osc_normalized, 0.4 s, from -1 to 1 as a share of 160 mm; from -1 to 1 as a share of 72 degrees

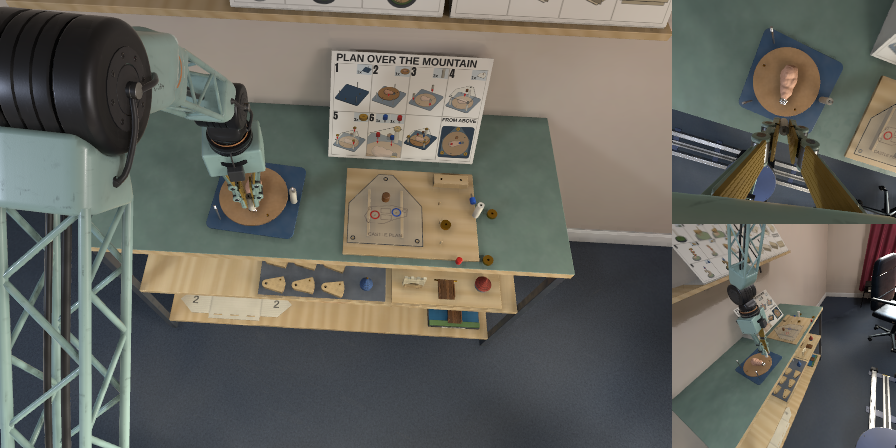R 817 -55 971, 0 -1 -100, 18 -98 1, 16. Base. Camera 219 -289 2021, 46 2 -89, 6 -100 1

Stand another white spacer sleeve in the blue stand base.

[0.030, 0.511, 0.031, 0.004, 0.001, -0.008, 0.90, 0.000, 0.000, 0.000]
